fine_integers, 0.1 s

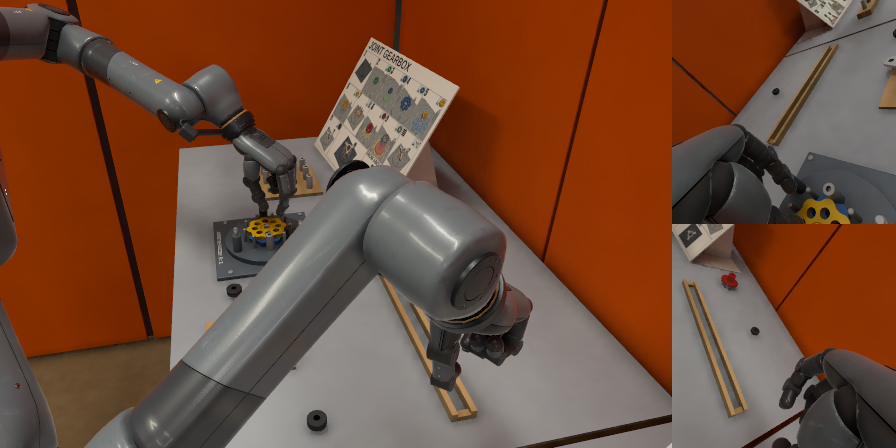R 479 -442 162, 0 0 -100, 96 28 0, 15, tips 17 24 108, 26 68 109, 6 44 75, -13 40 67. L 508 72 87, 2 -4 -100, -62 78 -5, 8, tips 17 -29 123, 25 -64 125, 6 -44 74, -13 -40 66. Base. Camera 170 -708 559, 44 73 -52, 86 -51 0
47854,-44165,16171,18897,25090,-42,1491,1690,2439,10756,2584,6758,10930,560,4402,7455,-1311,4024,6655,50818,7243,8705,-10380,29564,-716,839,1665,-2888,12328,2504,-6391,12483,560,-4363,7434,-1313,-4035,6606,0,0,0

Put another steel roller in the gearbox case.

47875,-44125,16218,18894,25086,-47,1503,1690,2444,10757,2540,6697,10931,560,4418,7403,-1326,4022,6665,53779,11786,9091,-11396,29163,-517,916,1670,-2862,12332,2482,-6366,12481,560,-4339,7443,-1322,-4004,6675,-5,2,3
